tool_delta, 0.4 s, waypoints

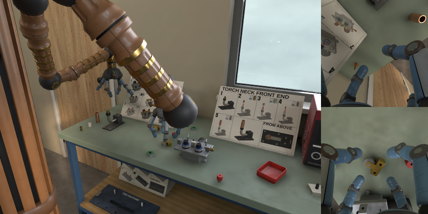R 15 550 1043, -5 100 -2, 100 6 6, 84, tips 0 -48 179, 48 -1 179, 0 56 180, -47 0 178. L -323 440 1445, 0 100 0, -44 0 -90, 51, tips 0 35 179, 145 0 158, 0 -35 179, -145 0 158. Base. Camera 606, 0 35 94, 100 1 0

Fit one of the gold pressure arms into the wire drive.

R620463479495502512492t500500500i500500500m500492499r500500500 L499499501500500500501t500500500i501500500m500500500r499500499 B500500500
